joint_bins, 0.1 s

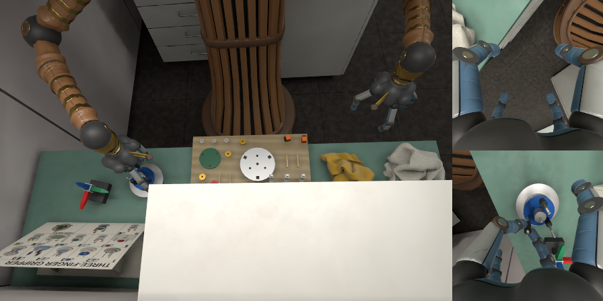R joints 78 64 -103 113 61 -89 94, 550 -396 121, 0 0 -100, 55 -83 0, 10, tips 0 -15 178, 115 0 177, -2 15 178, -116 0 177. L joints -59 -55 67 130 50 -97 104, 340 499 109, 0 0 -100, -1 -100 0, 150, tips 0 85 179, 85 0 179, 0 -84 179, -84 0 179. Torso joints 498. Base. Camera 861 50 1125, -33 -10 -94, -1 99 -10

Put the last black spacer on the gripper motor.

128 126 125 126 125 130 127 0 128 128 128 128 128 128 128 128 128 128 128 128 128 128 128 128 128 128 128 196 128 128 128 128 128 128 128 128 128 128 128 128 128 128 128 128
